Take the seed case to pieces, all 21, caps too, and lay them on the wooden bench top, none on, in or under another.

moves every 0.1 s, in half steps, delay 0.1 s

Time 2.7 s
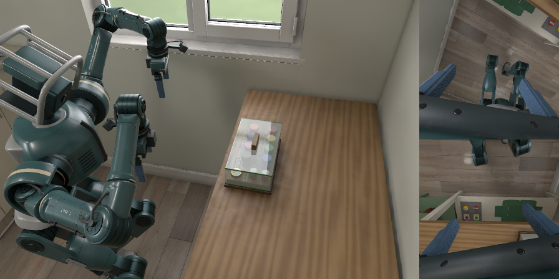C542 R438681422501600500504500600110e430661356 L446667507500600500497500400110e393624559

hold
R500496500 L500496500
R500484500e500484500 L500484500e500484500
R500470500e500468500 L500470500e500468500
R500458500e500458500 L500458500e500458500
R500450500e501454502 L500450500e499456498
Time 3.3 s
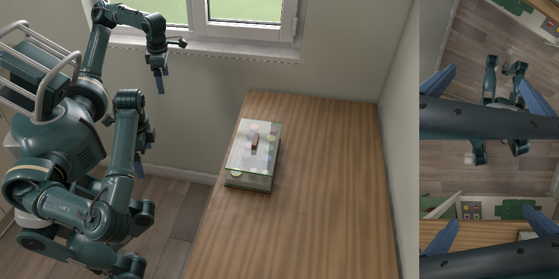C542 R438677422501600500503500600110e430657357 L446662507500600500497500400110e393621558

R500450500e501454502 L500450500e499456498
R500454500e500456500 L500454500e499458498
R500460500e500460500 L500460500e500460500
R500462500e500462500 L500462500e500460500
R500462500e500462500 L500462500e500460500
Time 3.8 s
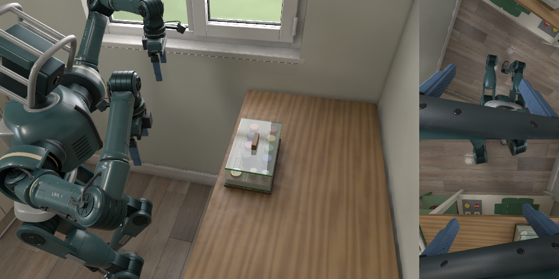C542 R438665422501600500503500600110e430645357 L446650507500600500497500400110e393609558

R500462500e500460500 L500462500e500460500
R500462500e500460500 L500460500e500460500
R500462500e500460500 L500462500e501460502
R500470500e501466497 L500472500e502462504
R500486500e501480497 L500486500e502478504
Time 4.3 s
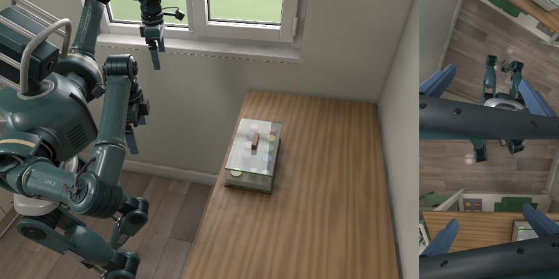C542 R438654422501600500503500600110e430634357 L446639507500600500497500400110e393597558

hold
L500500500
hold
hold
hold
B505502497
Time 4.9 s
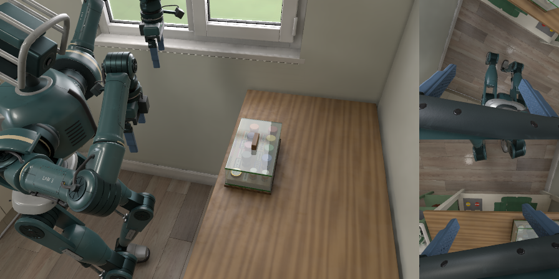C542 R438652422501600500503500600110e430632356 L446638507500600500497500400110e394595559

B515505489
B529509479
B541513470
B549516464
B554517460
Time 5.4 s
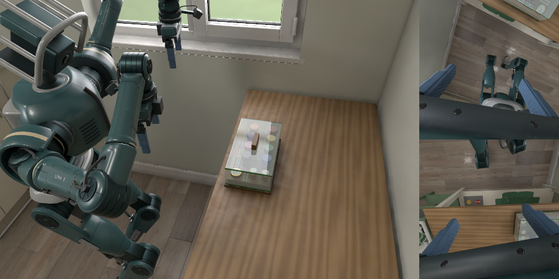C542 R450652420501600500511500599110e436632355 L464638504501600500490501401110e411595560

B556517459
B553516461
B548515465
B539513471
B527509480
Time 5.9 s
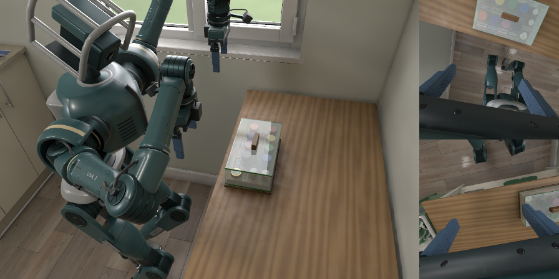C542 R474652414500600500525500597110e450632352 L500638495500600500475500403110e456595557

B513504490
hold
hold
hold
hold
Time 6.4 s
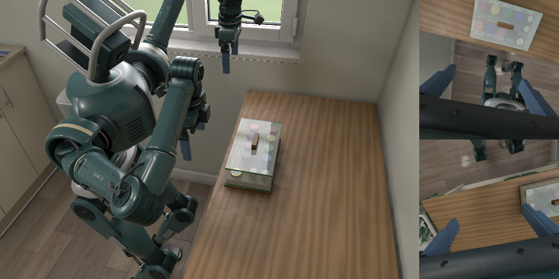C542 R477652412501600500528500596110e454632351 L505638492500600500473501404110e467595555

hold
hold
hold
hold
L504500504499498498500
L512498510497496495500
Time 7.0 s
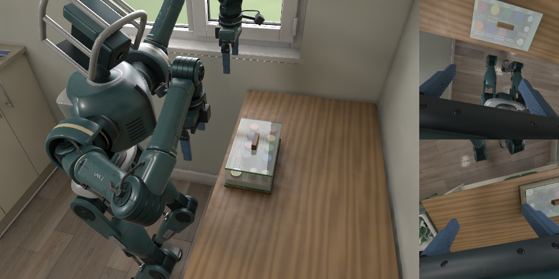C542 R478652412501600500528500596110e454632351 L506638492500600500473500404110e467595556

L520498517496492491500
L525498523493488490500
L531498531491486487500e480510528
L538496537489484483500e476512532
L544496543488482479500e476520537
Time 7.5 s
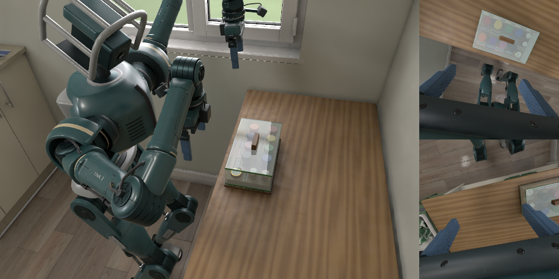C542 R478652412500600500528500596110e454632351 L513637499511599494483496402110e465597561

L548498552487480478500e474528542
L552498559486480476500e473534545
L554500565483478475500e474540546
L557504565482478473500e475546548
L557508565481478471500e477554547
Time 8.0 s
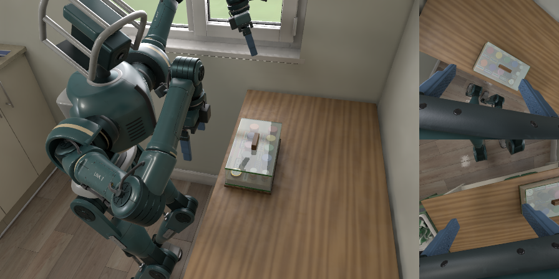C542 R478652412500600500528500596110e454632351 L525637513532594485499485401110e458605573

L559510565480480472500e479564548
L559516560479482470500e484572544
L559522551479484470500e488578539
L559524538476488470500e498584532
L560524522478492469500e506590526
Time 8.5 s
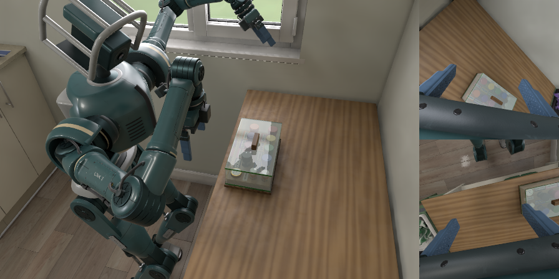C542 R478652412501600500528500596110e454632351 L543642531562575475509461408110e453624585

L560522499479498466500e519592515
L561514474480504461500e532596506
L558498451486510453500e540596496
L553476431495516445500e547588488
L542452423503518438500e551578477
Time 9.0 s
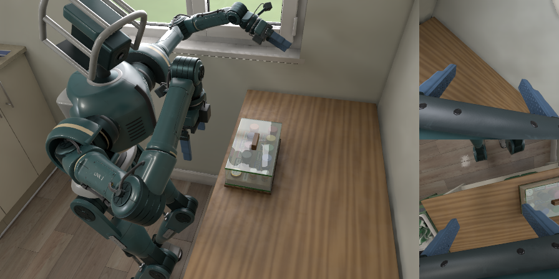C542 R478652412501600500528500596110e454632351 L560645525582541461488446417110e459650589

L526426418510518430500e552564470
L513412422520518423500e548552467
L498400428529514414500e541536471
L482396433537510408500e538524472
L464398433547506401500e534514474
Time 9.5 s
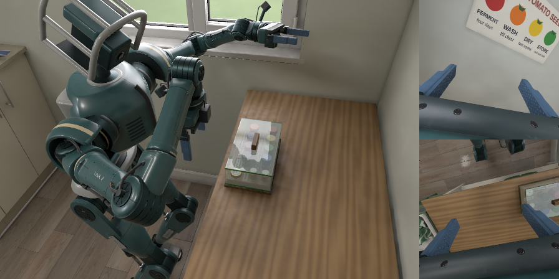C542 R478652412500600500528500596110e454632351 L564622504585487449447488416110e473666581

L450408431557502394500e530502479
L438426424567498384500e527490482
L429454419575494380500
L425488421575492380500
L428520426575494382500
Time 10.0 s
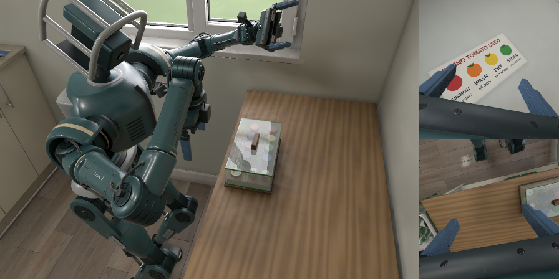C542 R478652412501600500528500596110e454632351 L548602482548452427489580441110e481665575

L435550432575498385500e510470497
L443576443575502387500e508464498
L454600461574508392500e504468500
L466616481572514397500e498468505
L478628500573518404500e501466502
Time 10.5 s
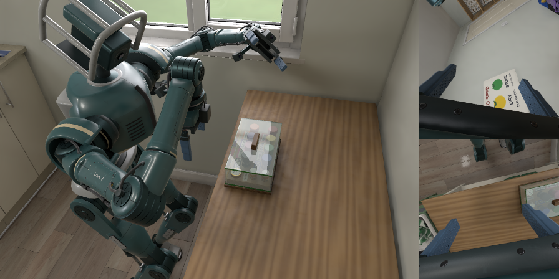C542 R478652412501600500528500596110e454632351 L533621466509487401578562499110e483657574

L490630521573524413500e501474502
Re500500500 L501626542569528423500e498474501
L508620561567532433500e496474502
L513610576567534442500e496476502
L518600589566534449500e495476503
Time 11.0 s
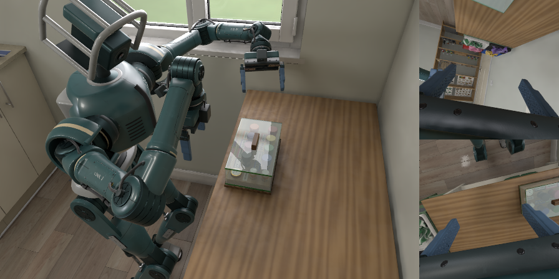C542 R478652412501600500528500596110e454631351 L532653474499545411600494496110e483650575

L519586598563534460500e495480503
L518570603559532471500e495482503
L516554604556530477500e495484503
L511542599552528483500e495486503
L510532596547524490500e495488503
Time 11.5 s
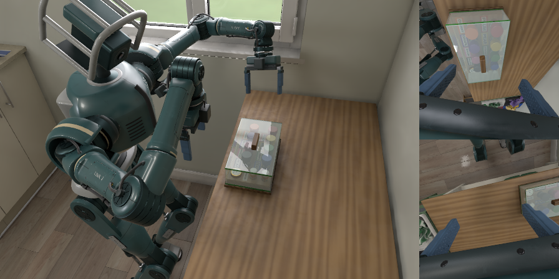C542 R478652412501600500528500596110e454632351 L537676504502590455584474452110e481645576

L506522589542520495500e495488503
L503514579537518497500e495490503
L502508568530516498500e495492503
L502504557527512500500e495492503
L500502545521508501500
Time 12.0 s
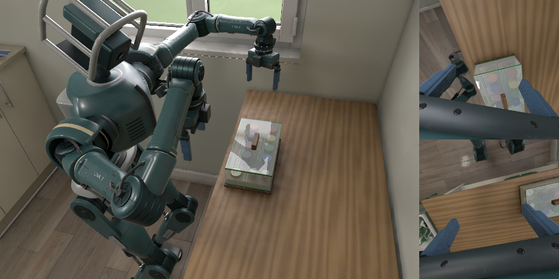C542 R478652412500600500528500596110e454632351 L538681526501599489572492431110e479642577

L498500532516506501500
L499500521510504502500
L500500509
hold
hold
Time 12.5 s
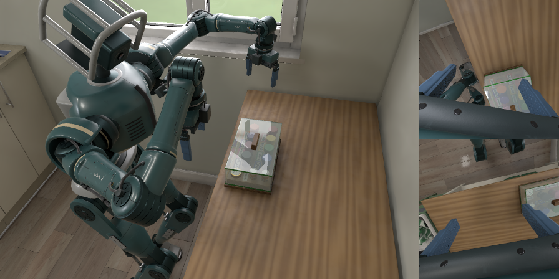C542 R478652412501600500528500596110e454632351 L538681532500600500570500428110e479641577

L500500500
hold
R503504505500504500460 L500508500502500499460
R509510513503510501460e497486504 L500530500502500499460
R519516524504516503460e496474506 L498546501500502500460
R526522534506524504460e500470513 L498550501500502500460
R532530542506530504460e503468519 L500540500500500500460
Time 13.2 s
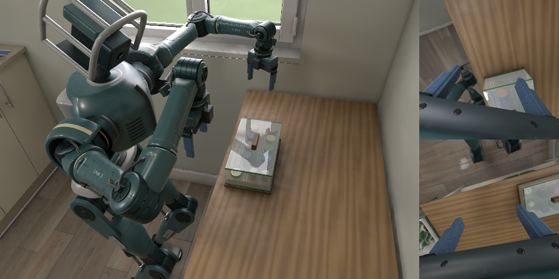C542 R480654415500600501535499594087e453629351 L538687533500600500569500428092e479643578

R535532543506534504465e512478523 L500520500
R536530545508534503500e521496525
R534530546508532503500e526506525
R535532548508534503500
R537532547508534503500 L500500500
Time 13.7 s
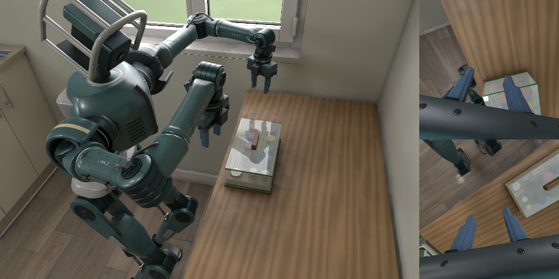C542 R489662427497600508562495579043e458625358 L538692533500600500569500428052e478644578

R536532545508532503500
R534530546509532504500
R534530546509532504500
R536532545506532504500
R536532545506534504500
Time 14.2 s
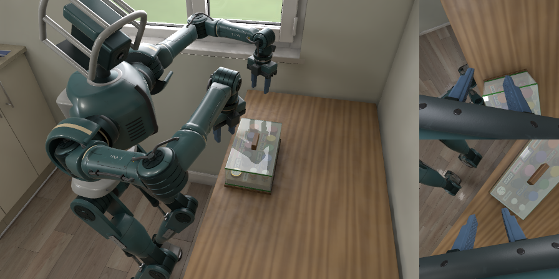C542 R499671440497599517583493555043e465628366 L538692533500600500569500428052e478644578

R536530545508534503500
R536530545508532503500
R536530545508532503500
R536530545508532503500
R536530545508532503500
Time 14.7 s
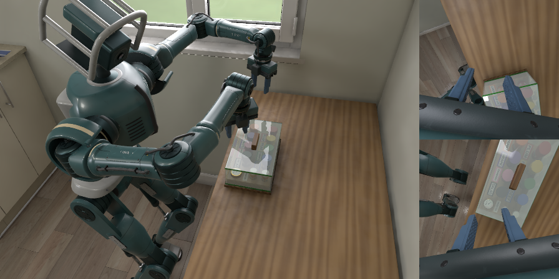C542 R508679451499597523596494528043e471633376 L538692533500600500569500428052e478644578

R536530545508534503500
R536532545506534504500
R537530544506534504500
R536530545508532503500
R533530539508530503500
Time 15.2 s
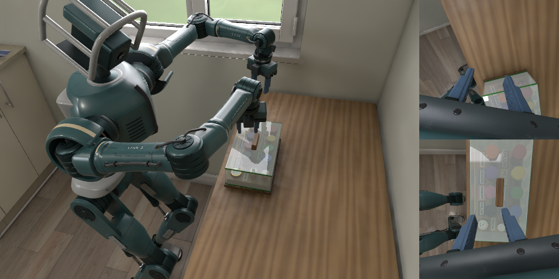C542 R520688465505595529600497493043e476637386 L538692533500600500569500428052e478644578

R526526530506526504500
R517528521505518502500
R510536515502510499500
R506534508
R502520504
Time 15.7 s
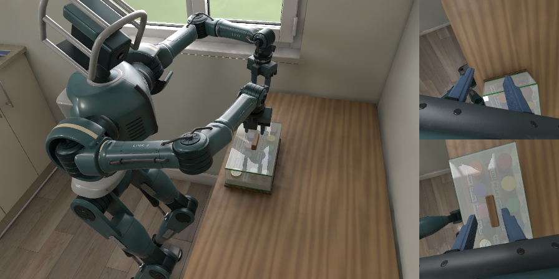C542 R526697472509594533596500472043e478642394 L538692533500600500569500428052e478644578

hold
hold
hold
R501520497
R503540496
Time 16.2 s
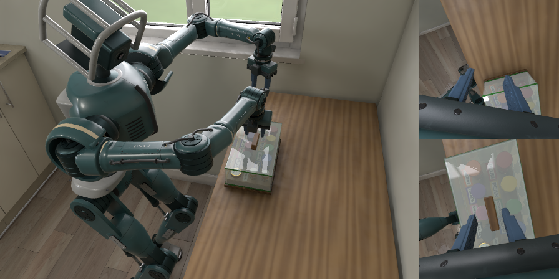C542 R527700473510594533596500472043e479644394 L538692533500600500569500428052e478644578

R503548496
R501544497
R499528498
hold
R500500500
